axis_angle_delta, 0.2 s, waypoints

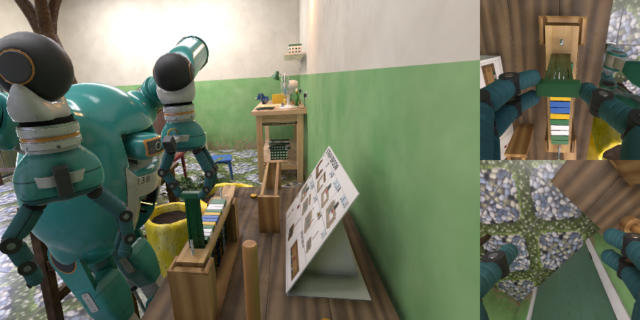R 310 -462 294, 0 0 -100, 68 74 0, 84, tips 0 -51 145, 12 50 147, -12 50 147. L 365 -218 286, 2 0 -100, -100 -2 -2, 37, tips 0 27 145, 12 -27 147, -12 -28 147. Base. Camera 589 -726 504, -21 94 -28, 98 20 -6

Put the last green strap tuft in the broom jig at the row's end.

right position: 0.0 0.0 0.0; gripper: 8.4; thumb: 0.0 0.0 0.0; index: 0.0 0.0 0.0; middle: 0.0 0.1 0.0
left position: 0.0 0.0 -0.5; gripper: 2.2; thumb: 0.0 -0.9 -0.2; index: 0.0 0.8 -0.2; middle: 0.0 0.9 -0.2
